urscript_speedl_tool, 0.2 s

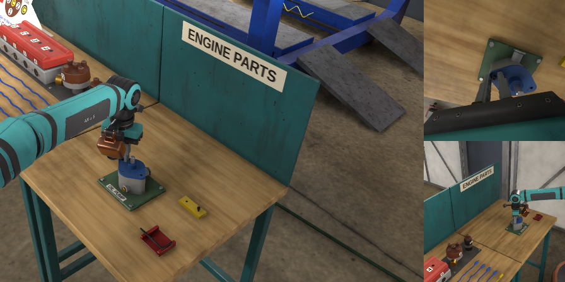R -178 837 1000, 0 100 -1, 98 0 -21, 16. Camera 930, 7 60 80, 99 -11 0

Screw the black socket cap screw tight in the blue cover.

speedl(in_tool([-0.003, -0.003, -0.001, -0.01, 0.03, -0.52]), a=5)
rq_move(200)
